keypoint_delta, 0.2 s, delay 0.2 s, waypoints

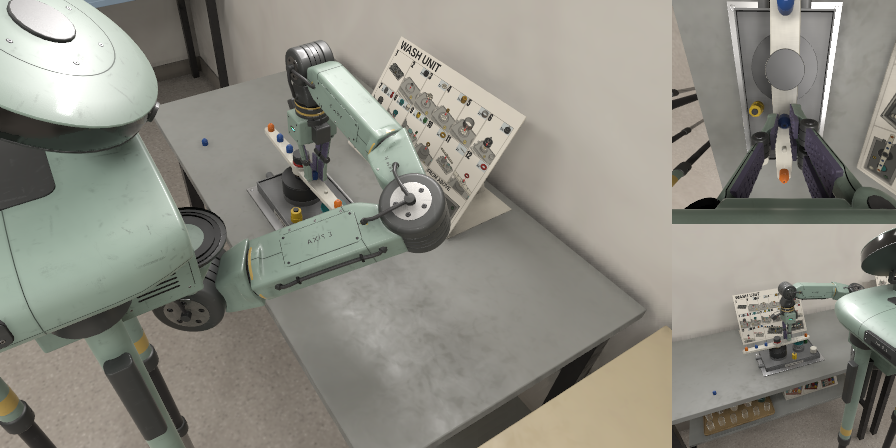R -50 688 881, 0 100 1, 87 0 50, 14. Base. Camera 824, 0 69 72, 100 0 0

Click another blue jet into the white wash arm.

R500505500504501503496501498 B500500500
